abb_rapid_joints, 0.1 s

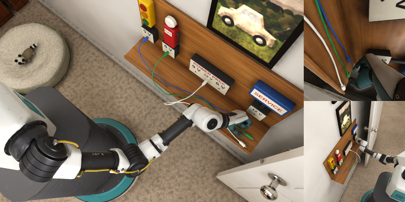R joints 26 23 69 -16 -50 -13, 568 -546 38, 2 -72 -69, 100 3 0, 12, tips 15 27 125, 15 66 125, 6 43 74, -10 40 66, -21 39 59. Torso joints 349. Base. Camera 201 -484 1105, 18 27 -95, 69 -72 -7
MoveAbsJ [25.9,23.4,68.7,-16.5,-49.5,-13.0], vmax, fine, tool0;
g_MoveTo 12.2;
Set_thumb [14.9,27.4,124.7];
Set_index [15.0,65.8,125.2];
Set_middle [6.3,43.4,74.5];
Set_ring [-9.5,40.2,66.3];
Set_little [-21.1,38.9,59.4];
Set_torso [349.0];
Set_base [0.0,0.0,0.0];

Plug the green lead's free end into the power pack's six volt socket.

MoveAbsJ [26.3,23.7,67.8,-16.3,-48.9,-13.0], vmax, fine, tool0;
g_MoveTo 12.4;
Set_thumb [15.0,27.4,124.7];
Set_index [14.6,66.3,124.9];
Set_middle [6.3,43.4,74.6];
Set_ring [-9.5,40.3,66.5];
Set_little [-20.9,38.9,59.4];
Set_base [-0.1,0.0,0.0];
